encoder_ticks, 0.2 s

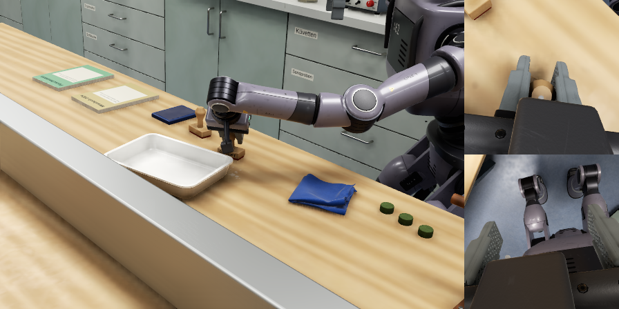R joints 135 -5 -93 71 -45 98 -103, 335 65 322, 0 0 -100, 0 -100 0, 94. L joints 67 26 -40 40 90 -100 -91, 572 238 45, -11 -67 -74, -99 17 0, 26. Torso joints 269. Camera 561 1562 610, 1 -91 -42, -100 -3 4
3585,1997,985,2855,1535,3163,880,94,2813,2346,1596,2502,3066,905,1009,26,269

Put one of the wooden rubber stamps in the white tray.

3585,1997,985,2855,1535,3162,880,94,2839,2353,1607,2514,3067,893,1052,0,269
